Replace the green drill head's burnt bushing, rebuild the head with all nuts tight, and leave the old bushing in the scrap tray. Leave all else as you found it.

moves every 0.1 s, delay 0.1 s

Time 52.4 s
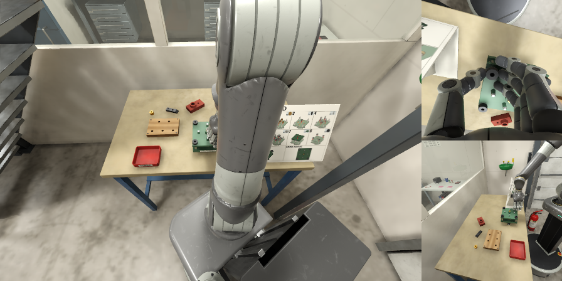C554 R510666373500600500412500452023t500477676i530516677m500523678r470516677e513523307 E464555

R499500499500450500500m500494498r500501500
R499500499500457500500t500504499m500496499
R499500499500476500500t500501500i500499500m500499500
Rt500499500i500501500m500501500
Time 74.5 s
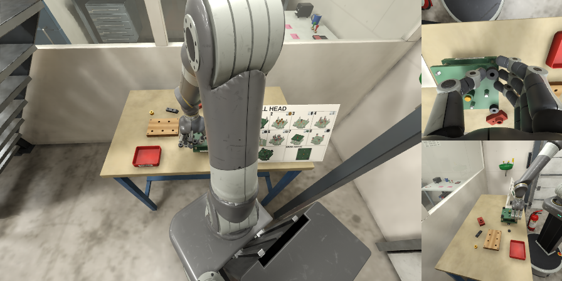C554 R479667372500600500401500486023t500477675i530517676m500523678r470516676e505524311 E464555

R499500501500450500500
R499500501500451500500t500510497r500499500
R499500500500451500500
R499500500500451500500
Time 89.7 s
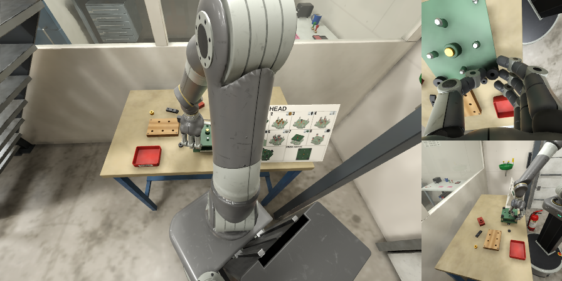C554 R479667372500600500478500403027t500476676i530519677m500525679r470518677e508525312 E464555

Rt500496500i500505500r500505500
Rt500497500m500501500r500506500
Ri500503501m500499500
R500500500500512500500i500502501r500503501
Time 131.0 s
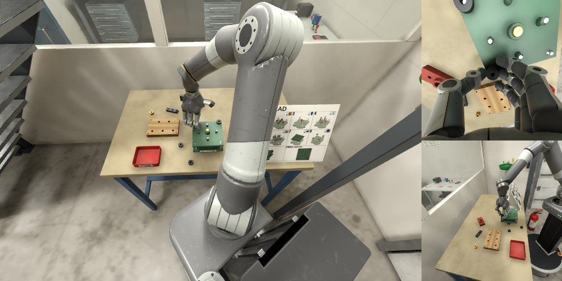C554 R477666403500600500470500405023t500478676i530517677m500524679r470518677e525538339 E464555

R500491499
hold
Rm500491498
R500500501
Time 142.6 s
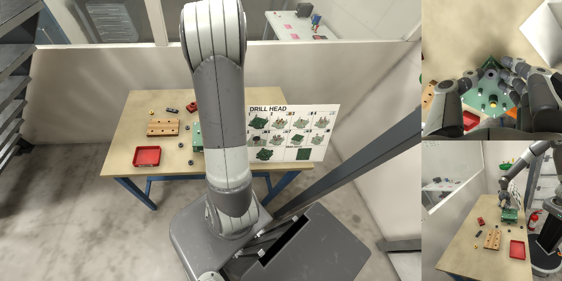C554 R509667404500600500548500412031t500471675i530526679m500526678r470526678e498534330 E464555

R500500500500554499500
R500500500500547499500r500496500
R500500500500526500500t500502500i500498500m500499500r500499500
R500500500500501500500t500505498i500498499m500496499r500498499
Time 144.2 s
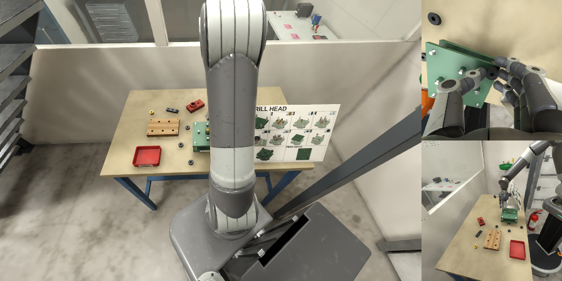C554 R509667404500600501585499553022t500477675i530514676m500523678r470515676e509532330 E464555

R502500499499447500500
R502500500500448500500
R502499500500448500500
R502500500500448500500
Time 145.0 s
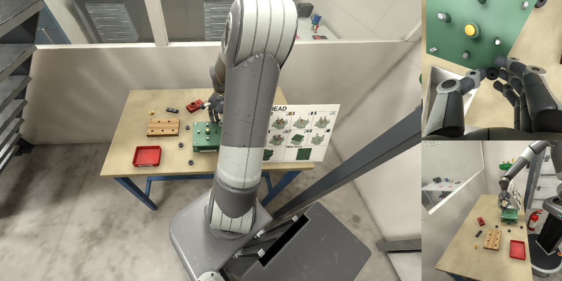C554 R509667404500600500444500583022t500477675i530514676m500523678r470515676e519533330 E464555

R501500501500448500500
R501500501500448500500e516503501
R500500501500448500500
R500500501500448500500
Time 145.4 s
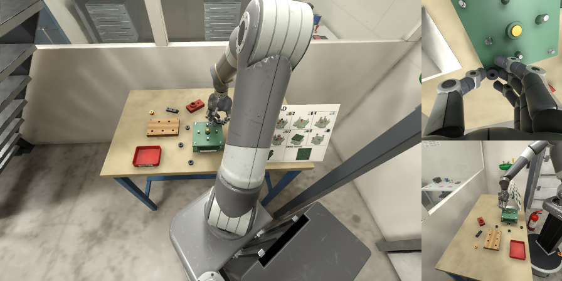C554 R509667404500600501402500518022t500477675i530514676m500523679r470515676e525533331 E464555

R500500501500448499500
R500500500500447499500
R499500500500446500500
R499500500499446500500t500509497
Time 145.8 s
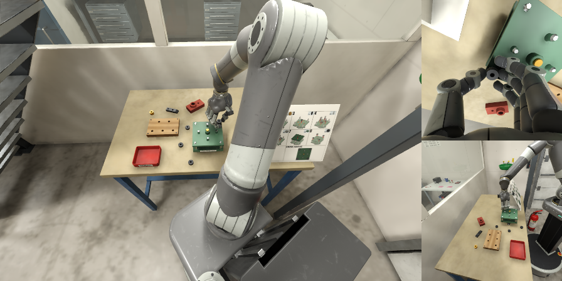C554 R509667404500600501420500440022t500477675i530514676m500523678r470515676e531535331 E464555

R499500500500460500500t500504499m500495499
R499500500500483500500t500499500m500501500
Rt500498500i500502500m500502500r500502500
Rt500497500i500503500m500503500r500503500
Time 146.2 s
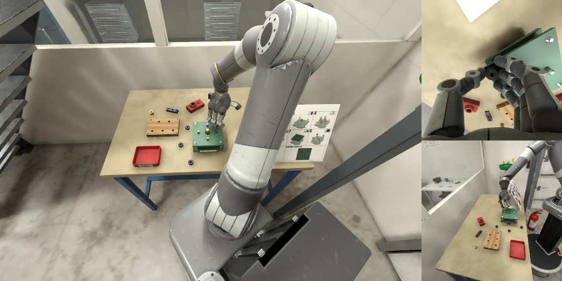C554 R509667404500600500446500416026t500475676i530514676m500524679r470515676e533536332 E464555

Rt500497500i500505500m500504500r500505500
R500500499m500503500
Ri500505501m500501500r500505501
Ri500506501r500505501
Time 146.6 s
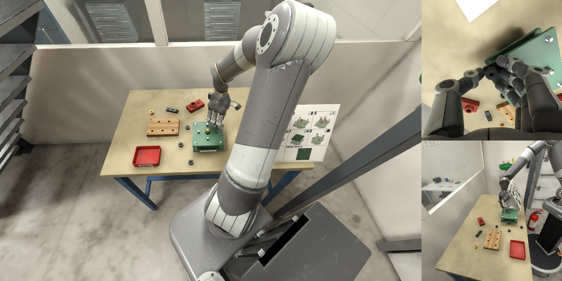C554 R509667404500600500446500416031t500473676i530519676m500528679r470520676e533536331 E464555

R500500500500505500500i500506501m500499499r500505501
R500500500500525500500t500499500i500505501r500504501
R500500500500545500500
R500500500500553500500i500502501e488496499
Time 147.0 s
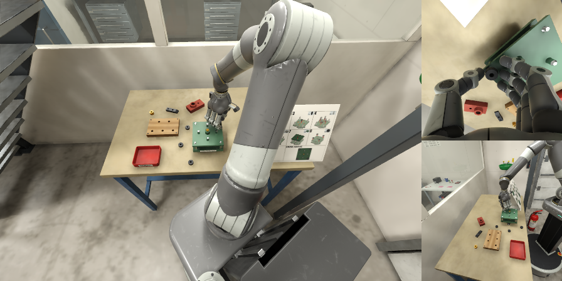C554 R509667404500600500414500450031t500472676i530525678m500526678r470525678e530535331 E464555

R500499500500554500500
R501500500500554500500
R500500500500554500500
R500499500500553500500
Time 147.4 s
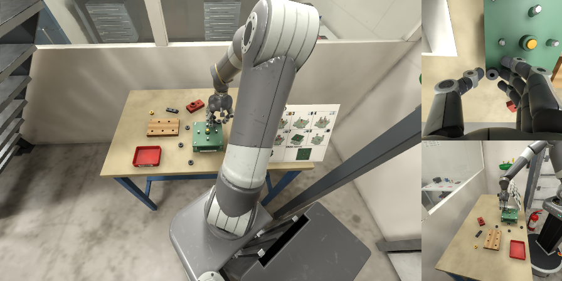C554 R509667404500600500405500530031t500472676i530526678m500526678r470525678e524533331 E464555

R500499500500552500500
R500500500500552500500
R500500500500552500500
R500500500500551500500e491499500
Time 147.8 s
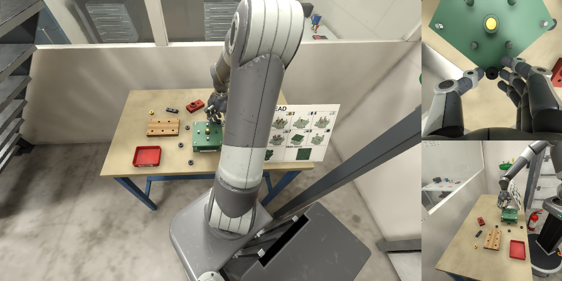C554 R509667404500600500456500590031t500472676i530526678m500526678r470525678e519533331 E464555

R500500500500551500500
R500500500500551500500
R499500500500551500500
R500500499500552500500
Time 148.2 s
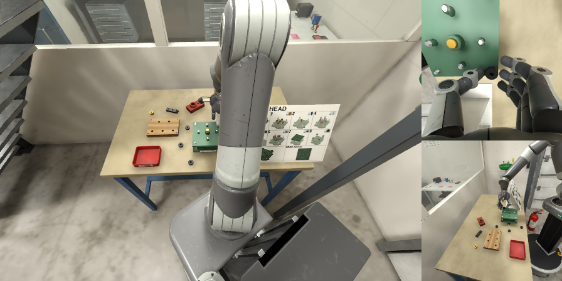C554 R509667404500600500533500595031t500472676i530526678m500526678r470525678e514532331 E464555

R500500500500552500500
R500500500500552500500
R500500500500553500500
R500500500500554500500e491500499
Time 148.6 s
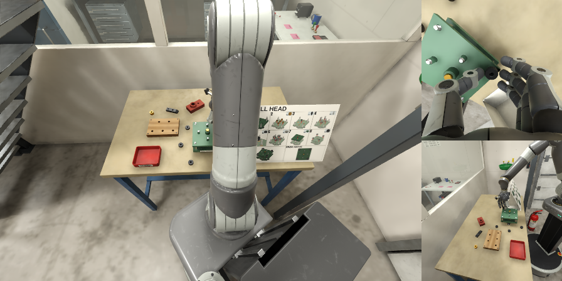C554 R509667404500600500586500550031t500472676i530526678m500526678r470525678e508532330 E464555

R500500500500554500500
R500500500500554500500
R500500500500554499500
R500500499500554499500
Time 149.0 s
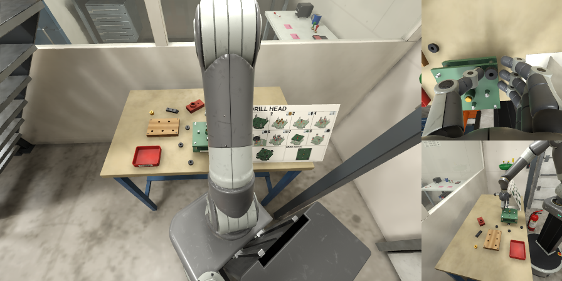C554 R509667404500600500591500459031t500472676i530526678m500526678r470525678e503533330 E464555

R500499500500554500500
R500500500500554500500
R500500500500554500500i500499500e488502500
R500500500500554500500t500505500i500495500m500496500r500496500
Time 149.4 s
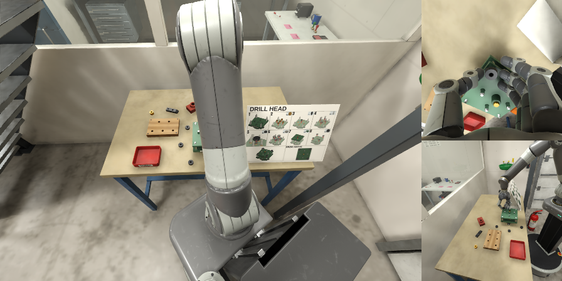C554 R509667404500600500541500409031t500472676i530526678m500526678r470525678e497534330 E464555

R500500500500554500500
R499500500500540499500i500495500m500496500r500496500
R500500500500517499500t500499500m500496500r500497500
R501500499500489500500t500503499m500499500r500499500
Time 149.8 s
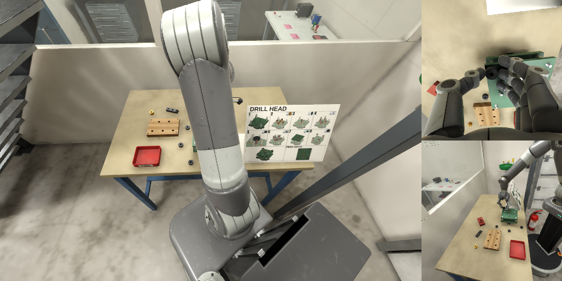C554 R509667404500600500485500401025t500475676i530520678m500523678r470521678e492535330 E464555

R501500499500463500500t500507497i500498499m500497499r500498499
R500500500500449500500t500512496i500496498m500496498r500497499
R499500500500445500500
R499500499500444500500t500511497i500496499m500495498r500497499e519497499
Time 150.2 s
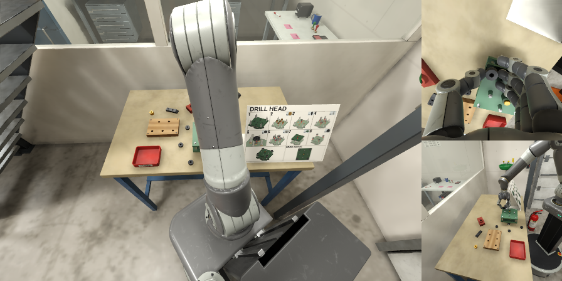C554 R509667405500600500559500420023t500477675i530517676m500523678r470518677e497534330 E464555

R500499498500445500500m500493499
R501499498500445500500m500493498
R501500498500445500500r500499500
R501500498499445500500
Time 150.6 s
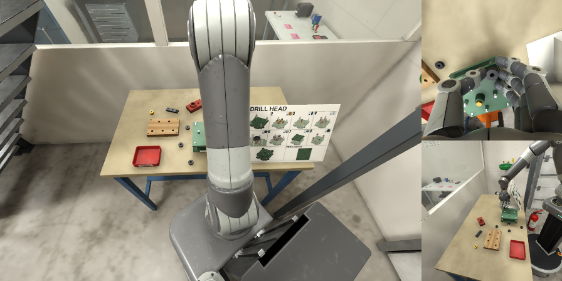C554 R509667405500600501598500480023t500477675i530515676m500523678r470517676e504533330 E464555

R501500498499446500500
R502500498500445500500
R502499498500445500500t500510497i500499500m500492498r500499500
R502500499500446500500
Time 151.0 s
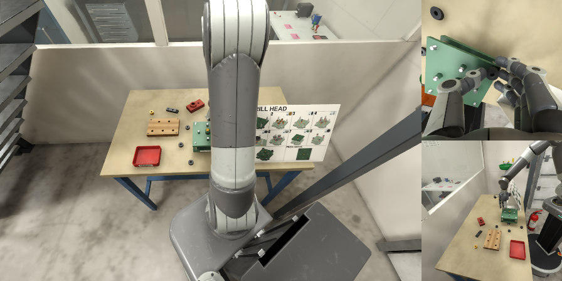C554 R508667404500600500580499560023t500478675i530515676m500524678r470516676e509532330 E464555

R502500500500447500500m500491498
R503499500500448500500r500499500e516500501
R503500501500448500500
R502500501500448500500
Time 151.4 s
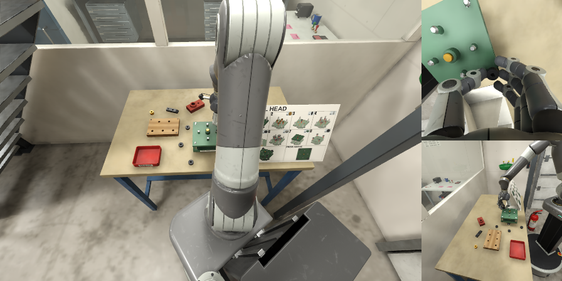C554 R509667404500600500513500599022t500478675i530514676m500524678r470515676e515532330 E464555

R502500501500448500500t500509497
R502500501500448500500t500508497i500501500r500501500
R501500502500447500500
R501500502500447499500m500492497
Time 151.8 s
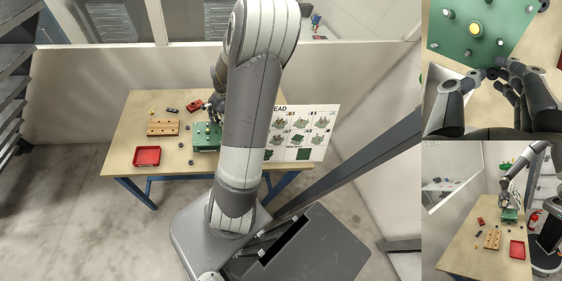C554 R509667404500600500438500578023t500478675i530514676m500524678r470516676e520533330 E464555

R501500502500448499500
R500500502500448500500t500509497m500491497
R500500501500448500500i500499500r500499500
R500500501500447500500t500510497e516503502
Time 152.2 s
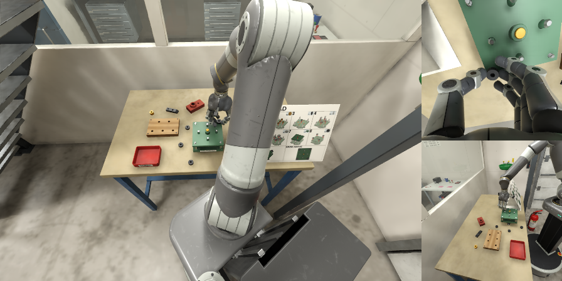C554 R509667404500600500401500510023t500478675i530515676m500524678r470516676e524533330 E464555

R499500501500447500500
R499500501500446500500m500490498
R499500500500445500500t500509497
R498500500500449500500t500507498m500493498
